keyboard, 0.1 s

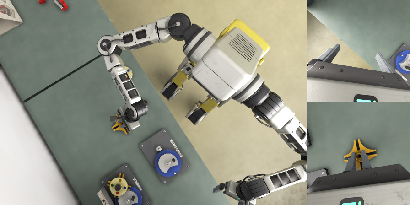R -144 1079 37, -43 87 -24, -49 0 87, 17. L 329 992 -279, -20 90 -40, -89 0 45, 110. Base. Camera 1115, 1 99 13, 100 -1 0

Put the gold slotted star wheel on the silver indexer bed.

R> d3 r7 s2 q1 x17
